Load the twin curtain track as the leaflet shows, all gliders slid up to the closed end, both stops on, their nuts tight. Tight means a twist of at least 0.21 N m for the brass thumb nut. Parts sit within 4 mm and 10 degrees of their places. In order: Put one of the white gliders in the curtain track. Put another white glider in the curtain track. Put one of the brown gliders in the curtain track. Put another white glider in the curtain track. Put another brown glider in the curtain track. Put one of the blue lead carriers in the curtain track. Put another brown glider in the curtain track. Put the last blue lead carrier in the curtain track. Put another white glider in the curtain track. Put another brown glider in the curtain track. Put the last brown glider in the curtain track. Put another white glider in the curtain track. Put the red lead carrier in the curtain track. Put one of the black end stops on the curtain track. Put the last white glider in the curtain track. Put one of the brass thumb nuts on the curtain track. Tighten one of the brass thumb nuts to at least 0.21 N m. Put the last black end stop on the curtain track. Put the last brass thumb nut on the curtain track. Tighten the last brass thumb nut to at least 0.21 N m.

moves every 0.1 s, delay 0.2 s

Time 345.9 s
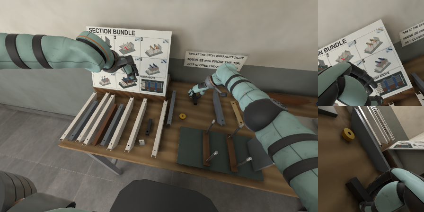C552 R550633369502599516400501507014t513526605i517552605m504553605e567569293 L477579348535593506502505400016t513475604i517447605m503447605e392528297 E512546

Ri500493498m500496499
hold
hold
R500494497m500496498e508501499
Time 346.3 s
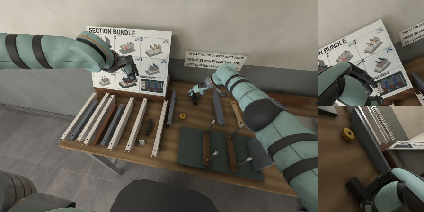C552 R550633369502599516400501507012t513528604i518552605m504552605e567569293 L477579348535593506502505400016t513475604i517447605m503447605e392528297 E512546

R500489497
R500484496
R501480495
R500478494
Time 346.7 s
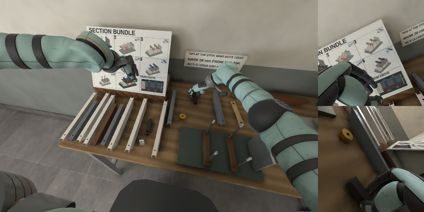C552 R550630369502599516400501507012t513527605i518551605m503552605e574569292 L477579348535593505502505400016t513475604i517447605m503447605e392528297 E512546

R501478494500501501500
R503475494501506502500
R505471493501511502500
R508469491501514502500
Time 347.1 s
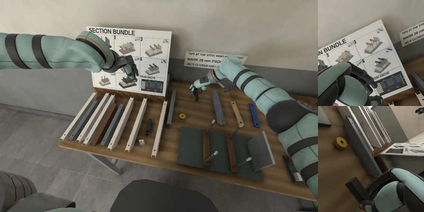C552 R550623368502599516400501508012t513527605i518551605m503552605e582568291 L477579348535593506502505400016t513475604i517447605m503447605e392528297 E512546

R509468490501516503500
R508467490501517503500
R507467490501517503500
R508468491501516503500
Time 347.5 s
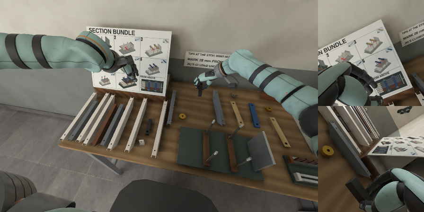C552 R552610365503598518404498528012t513527605i518551605m503552605e598563284 L477579348535593505502505400016t513475604i517447605m503447605e392528297 E512546

R510470493501516503500
R514474494501517503500
R517476494502517502500
R518478495502516502500
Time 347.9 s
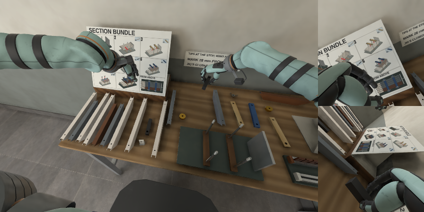C552 R557595362504598519416493554012t513527605i518551605m503552605e610553277 L477579349535593505502505400016t513475604i517447605m503447605e392528297 E512546

R519480495501516503500
R519479496501517503500
R519479496501517502500
R519480496501517502500
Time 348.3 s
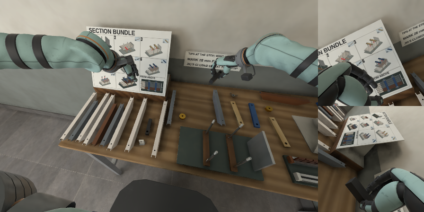C552 R564587360506598520431489571012t513527605i518551605m503552605e615547272 L477579349535593505502505400016t513475604i517447605m503447605e392528297 E512546

R519480495501517502500
R519480495501517502500
R519479496501516502500
R519479496501516502500
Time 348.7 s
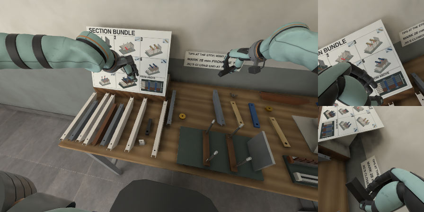C552 R573578358508598520455486588012t513527605i518551605m503552605e619540266 L477579349535593505502505400016t513475604i517447605m503447605e392528297 E512546

R518479496502517502500
R519480496502517502500
R520480496501517502500
R519481496501517501500
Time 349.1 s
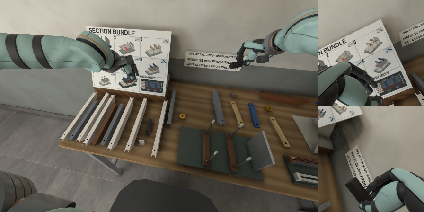C552 R580570357509598520476483596012t513527605i518551605m503552605e620536263 L477579349535593506502505400016t513475604i517447605m503447605e392528297 E512546

R518481496501516501500
R514484496501513501500
R510488497501510501500
R505493498
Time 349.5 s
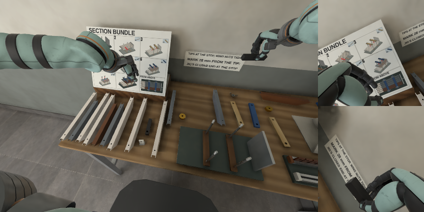C552 R589562356511598519502481598012t513527605i518551605m503552605e621531261 L477579349535593506502505400016t513475604i517447605m503447605e392528297 E512546

hold
hold
hold
hold
hold
